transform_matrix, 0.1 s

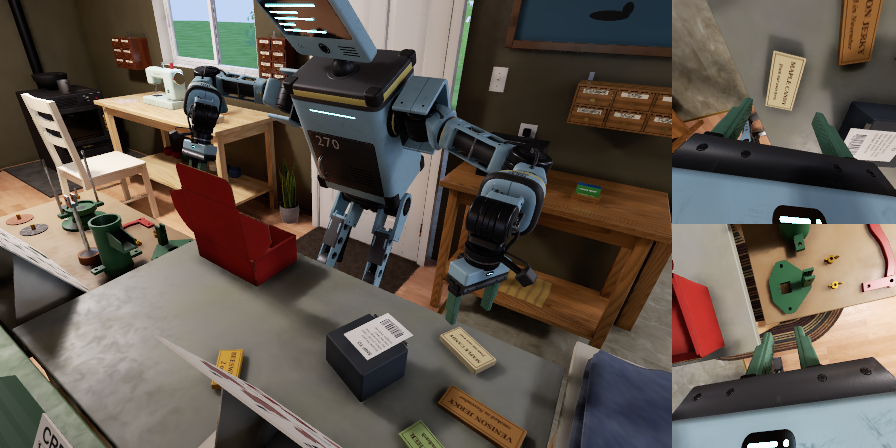R 440 -338 945, 34 0 -94, 0 -100 0, 30. L 473 576 907, 0 -1 -100, 88 -47 0, 84. Base. Camera 1112 695 1424, -72 -51 -48, -58 81 2
right matrix: 0.940 -0.001 0.340 0.440 -0.001 -1.000 0.000 -0.338 0.340 -0.001 -0.940 0.945; gripper: 0.030
left matrix: 0.466 0.885 -0.002 0.473 0.885 -0.466 -0.005 0.576 -0.005 0.001 -1.000 0.907; gripper: 0.084
base: 0.000 0.000 0.000

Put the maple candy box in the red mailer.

right matrix: 0.940 -0.004 0.340 0.441 -0.003 -1.000 -0.003 -0.341 0.340 0.002 -0.940 0.945
left matrix: 0.455 0.891 0.002 0.473 0.891 -0.455 -0.005 0.583 -0.003 0.004 -1.000 0.906
